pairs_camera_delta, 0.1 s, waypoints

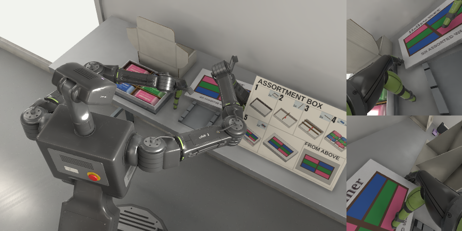R 291 -50 1739, -2 51 86, 87 43 -24, 96, tips 13 -31 114, 21 100 125, 4 100 125, -13 101 120, -28 104 102. L 32 -82 1781, 5 61 79, -39 74 -55, 96, tips 15 12 123, 24 -105 124, 6 -107 125, -10 -41 66, -22 -39 59. Base. Camera 1329, -3 -64 -76

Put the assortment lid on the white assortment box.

R: position x=-3 y=-2 z=+2 rotation rx=+0.2 ry=-0.5 rz=+0.1 thumb thumb_x=+0 thumb_y=-1 thumb_z=+0 index index_x=+1 index_y=-12 index_z=+2 middle middle_x=-4 middle_y=-15 middle_z=+0 ring ring_x=-3 ring_y=-9 ring_z=+4 | L: position x=+4 y=+2 z=-3 rotation rx=-0.1 ry=+1.1 rz=+1.0 thumb thumb_x=+0 thumb_y=+0 thumb_z=+1 index index_x=+7 index_y=-2 index_z=-1 middle middle_x=+0 middle_y=+0 middle_z=+0 ring ring_x=+0 ring_y=+0 ring_z=+0 little little_x=+0 little_y=+0 little_z=+0 | base forward=+0 left=+0 turn_left=+0.0
